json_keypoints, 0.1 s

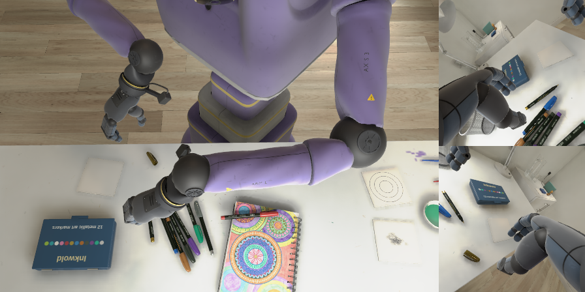R 457 9 874, -4 1 -100, 97 -24 -4, 50, tips 17 8 106, 26 73 107, 7 73 107. L 554 215 874, -2 1 -100, -85 53 2, 49, tips 16 -8 106, 26 -72 106, 7 -72 106. Camera 630 484 1588, -36 -34 -87, -70 72 0
{"right": {"points": [461.6, 7.6, 994.3, 422.9, 16.9, 875.8, 490.6, 0.2, 873.0], "thumb": [16.7, 7.8, 105.7], "index": [26.3, 73.1, 106.9], "middle": [7.2, 73.1, 106.9]}, "left": {"points": [555.9, 213.3, 994.3, 524.7, 233.0, 875.0, 583.3, 196.2, 873.7], "thumb": [16.4, -7.7, 105.6], "index": [26.3, -72.5, 106.3], "middle": [7.2, -72.5, 106.3]}}

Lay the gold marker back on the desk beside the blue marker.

{"done": true}
